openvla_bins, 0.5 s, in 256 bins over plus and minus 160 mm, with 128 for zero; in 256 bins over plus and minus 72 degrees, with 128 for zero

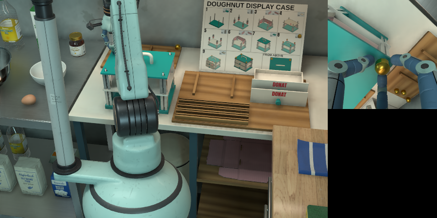R -189 -240 1792, 2 78 62, 10 -62 78, 32, tips 0 -24 146, 21 12 147, -21 12 146. Base. Camera 1088, -3 -79 -61

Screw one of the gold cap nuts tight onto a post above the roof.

128 128 129 127 82 91 59 128 128 128 128 128 128 128 128 128 128 128 128
